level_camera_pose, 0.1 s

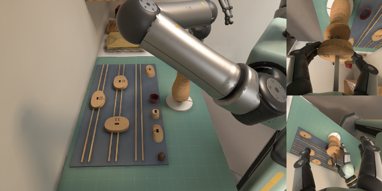R 310 321 885, 1 100 -1, 65 -1 -76, 126, tips 0 -76 145, 23 74 147, 0 74 147, -23 103 129. L 211 477 790, 6 84 54, -100 4 5, 83, tips 0 53 145, 23 -41 147, 0 -48 147, -23 -78 145. Base. Camera 1575, 0 67 74, 100 0 0
R577580471501600499565499424126t500500500i500500500m500500500r500500500 L553619447506584554400504505083t500500500i500500500m500500500r500500500 B500500500

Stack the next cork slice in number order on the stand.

R578580471501600499565499424126i500499500r500499500 L553628447506584554400504505069t500482499i500512499m500518499
